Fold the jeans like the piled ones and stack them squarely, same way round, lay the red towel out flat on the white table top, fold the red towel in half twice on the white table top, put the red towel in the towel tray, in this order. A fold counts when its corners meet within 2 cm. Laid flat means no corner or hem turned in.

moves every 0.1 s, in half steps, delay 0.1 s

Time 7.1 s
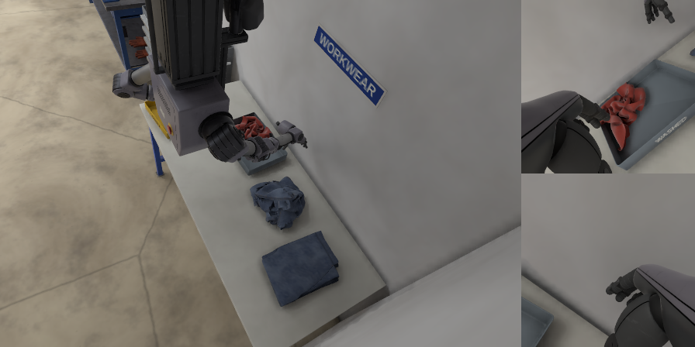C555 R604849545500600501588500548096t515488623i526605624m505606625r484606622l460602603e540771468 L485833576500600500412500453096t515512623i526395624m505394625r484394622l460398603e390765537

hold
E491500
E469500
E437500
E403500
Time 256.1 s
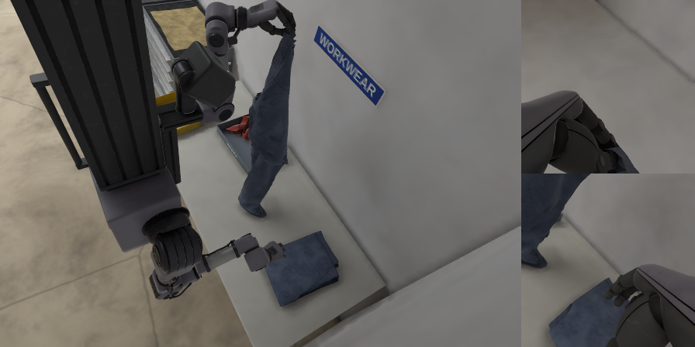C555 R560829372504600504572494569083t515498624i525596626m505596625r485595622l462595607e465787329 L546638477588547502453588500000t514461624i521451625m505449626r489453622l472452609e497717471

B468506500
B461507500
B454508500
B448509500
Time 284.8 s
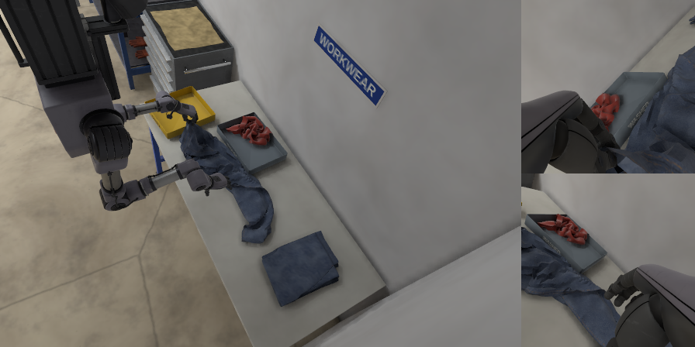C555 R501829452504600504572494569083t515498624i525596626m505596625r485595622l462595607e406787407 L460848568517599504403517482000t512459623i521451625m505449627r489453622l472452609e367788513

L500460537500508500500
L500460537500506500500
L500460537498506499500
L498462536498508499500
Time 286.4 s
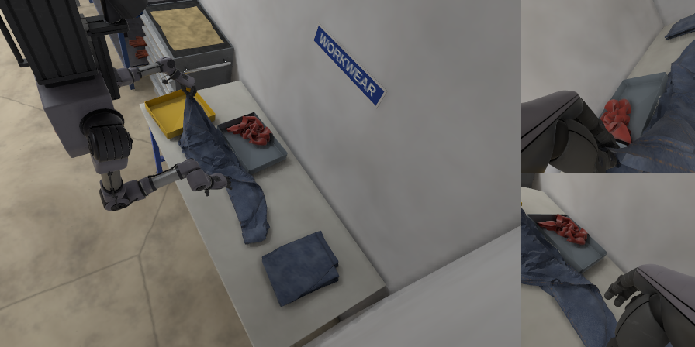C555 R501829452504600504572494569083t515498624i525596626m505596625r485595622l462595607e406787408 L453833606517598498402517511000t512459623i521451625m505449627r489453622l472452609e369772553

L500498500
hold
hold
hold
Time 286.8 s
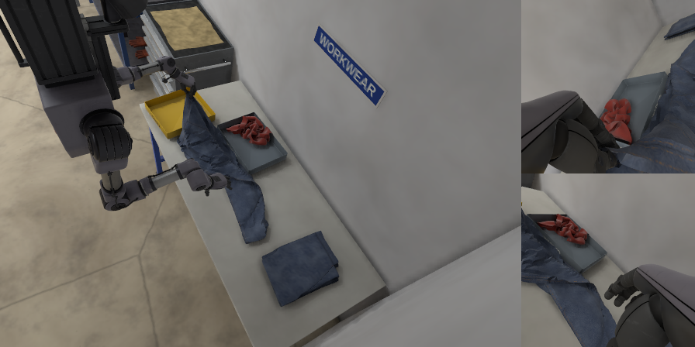C555 R501829452504600504572494569083t515498624i525596626m505596625r485595622l462595607e406787408 L453833606517599498402517511000t512459623i521451625m505449627r489453622l472452609e369772554

L500500500
L501500498
L503498497 B500501500
L503498497 B500503500
L504498495 B499504500
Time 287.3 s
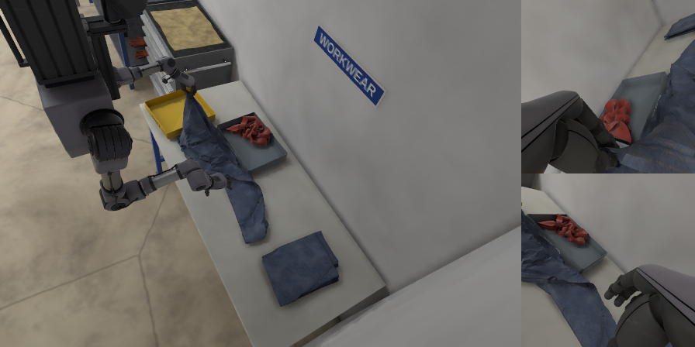C555 R501829452504600504572494569083t515498624i525596626m505596625r485595622l462595607e406787408 L453833606517598498402517511000t511459623i521451625m505449627r489453622l472452609e370772553

L505498494 B499505500
L505500491 B499505500
L506498490 B500506500
L508498488 B500507500
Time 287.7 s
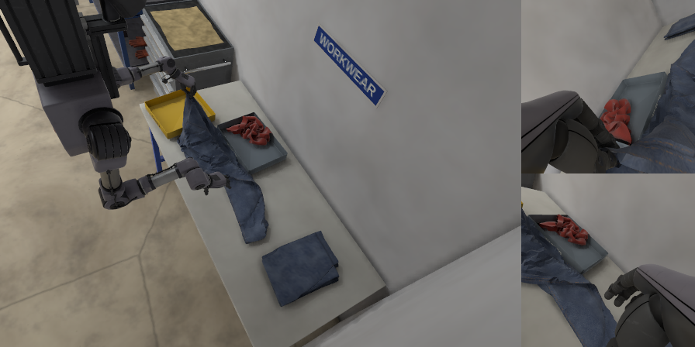C555 R499829453504600504572494569083t515498624i525596626m505596625r485595622l462595607e404787409 L453833606517599498402517511000t511459623i521451625m505449627r489453622l472452609e368772554

L511500488 B499509500
L511500488 B499510500
L512498484 B499510500
L513498482 B499511500
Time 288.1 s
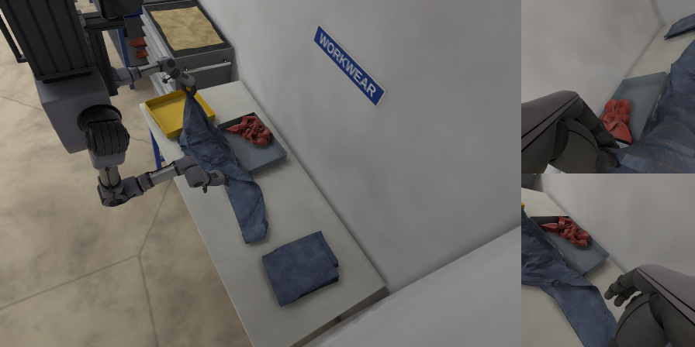C555 R497829456504600504572494569083t515498624i525596626m505596625r485595622l462595607e402787412 L453833606517599498402517511000t511459623i521451625m505449627r489453622l472452609e367774555

L514498481 B498512500
L513498482 B498512500
L514498481 B498513500
L517500478 B499514500
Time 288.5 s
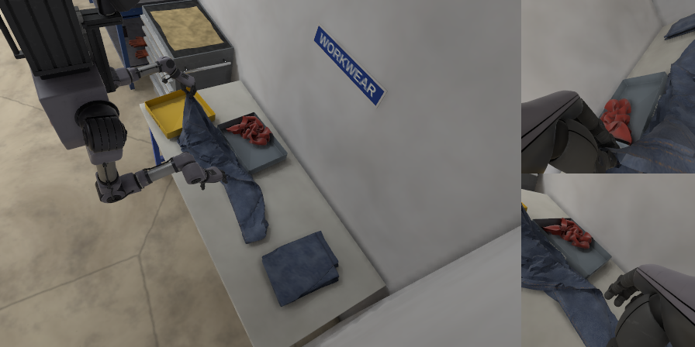C555 R495829460504600504572494569083t515498624i525596626m505596625r485595622l462595607e400787416 L453833606517599498402517511000t511459623i521451625m505449627r489453622l472452609e365775556

L517498478 B499515500
L517498478 B498515500
L519498475 B498515500
L518498473 B498516500
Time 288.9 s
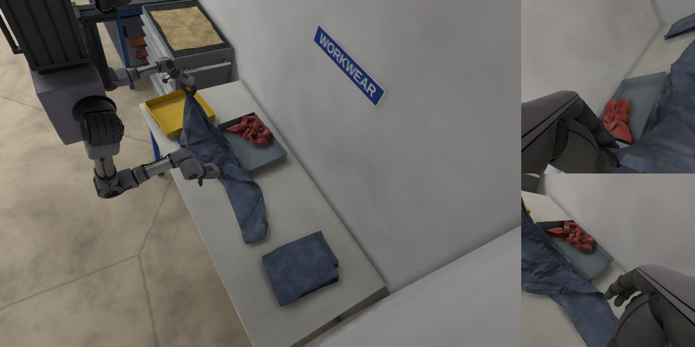C555 R491829465504600504572494569083t515498624i525596626m505596625r485595622l462595607e396787421 L453833606517599498402517511000t511459623i521451625m505449627r489453622l472452609e363777558

L518498476 B498516500
L519500475 B498517500
L521500473 B498517500
L521498473 B498517500
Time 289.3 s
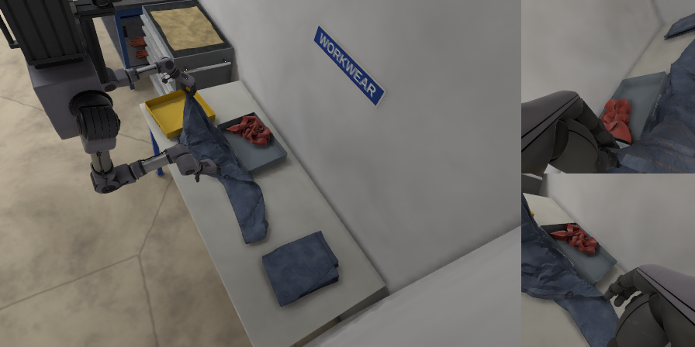C555 R487829470504600504572494569083t515498624i525596626m505596625r485595622l462595607e392787427 L453833606517599498402517511000t511459623i521451625m505449627r489453622l472452609e362779559

L519498472 B498518500
L519498472 B498518500
L521498473 B498518500
L522498472 B498517500
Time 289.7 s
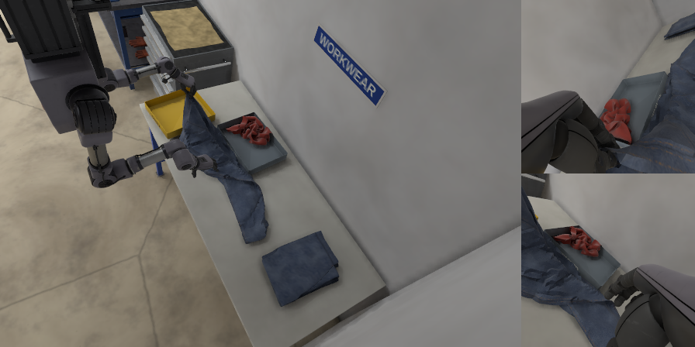C555 R483829477504600504572494569083t515498624i525596626m505596625r485595622l462595607e388787433 L453833606517599498402517511000t511459623i521451625m505449627r489453622l472452609e360781560

L521498470 B498518500
L521498470 B498518500
L518500473 B498518500
L521500473 B498517500
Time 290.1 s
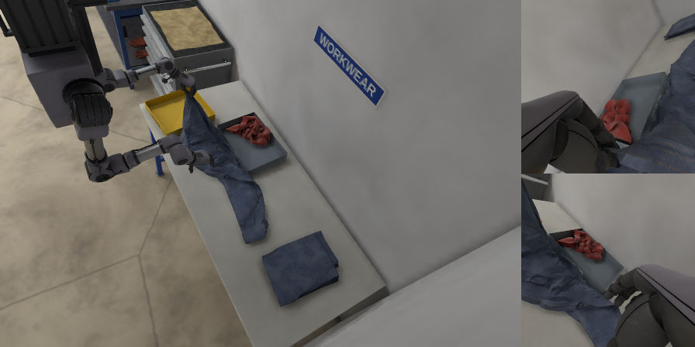C555 R478829484504600504572494569083t515498624i525596626m505596625r485595622l462595607e382787440 L453833606517599498402517511000t511459623i521451625m505449627r489453622l472452609e359783562

L521498473 B498518500
L521498473 B498517500
L521498473 B499517500
L519498475 B499516500
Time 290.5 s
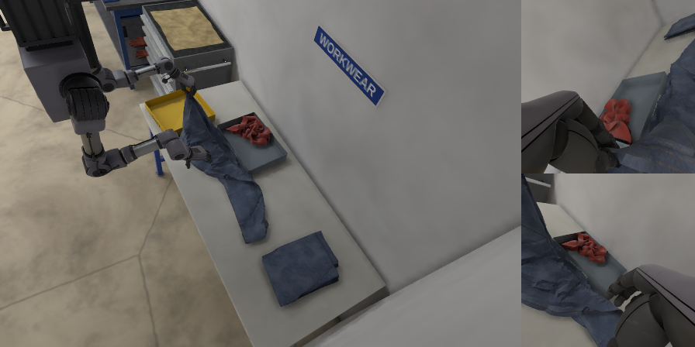C555 R474829489504600504572494569083t515498624i525596626m505596625r485595622l462595607e379787445 L453833606517599498402517511000t511459623i521451625m505449627r489453622l472452609e358783562

L518498476 B498516500
L517498478 B498515500
L518498476 B498515500
L518498476 B498515500
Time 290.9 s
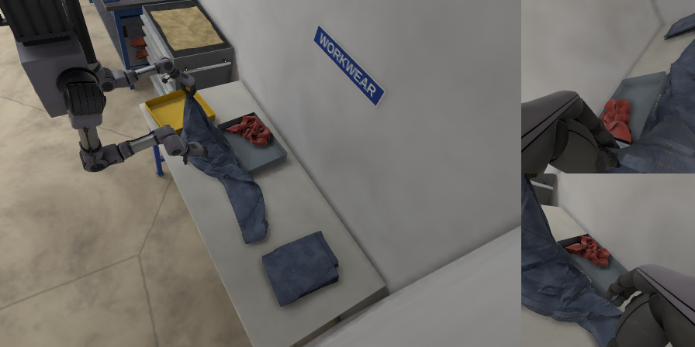C555 R470829494504600504572495569083t515498624i525596626m505596625r485595622l462595607e375787450 L453833606517599498402517511000t511459623i521451625m505449627r489453622l472452609e358784563

L516498479 B498514500
L513498479 B499513501
L517498480 B499512500
L514498481 B499512500
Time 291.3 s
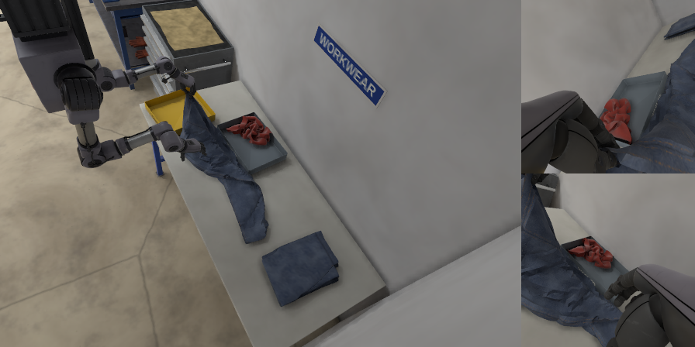C555 R467829500504600504572494569083t515498624i525596626m505596625r485595622l462595607e371787456 L453833606517599498402517511000t511459623i521451625m505449627r489453622l472452609e357784564

L513498482 B499511500
L510500485 B499510500
L512500486 B499510500
L509498487 B499509500
